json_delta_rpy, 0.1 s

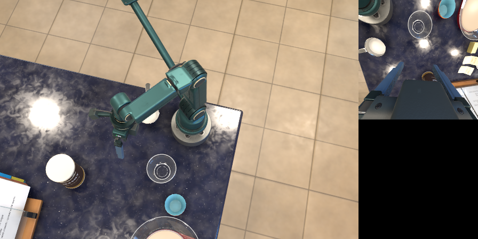R 241 -6 198, 16 7 -99, 70 70 16, 80. Camera 250 354 1237, -17 -31 -94, -86 51 -1

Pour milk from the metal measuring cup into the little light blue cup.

{"arm": {"position": {"x": -10.6, "y": -22.4, "z": -10.0}, "rotation": {"roll": 0.3, "pitch": 1.4, "yaw": -7.5}}}
